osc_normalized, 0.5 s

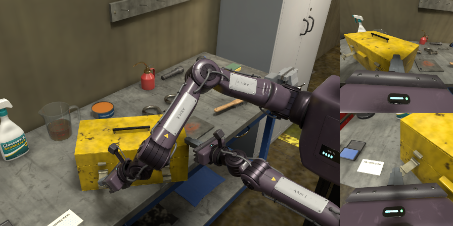R 608 -581 118, 25 -73 -64, -95 -32 0, 0. L 319 -453 197, -5 -99 -14, -100 5 0, 0. Camera 1019 108 904, -61 -57 -55, -68 73 0

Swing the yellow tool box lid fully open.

[-0.245, -0.100, 0.553, -0.020, -0.018, 0.157, 0.27, 0.043, 0.604, 0.182, -0.002, 0.007, -0.004, 0.03]
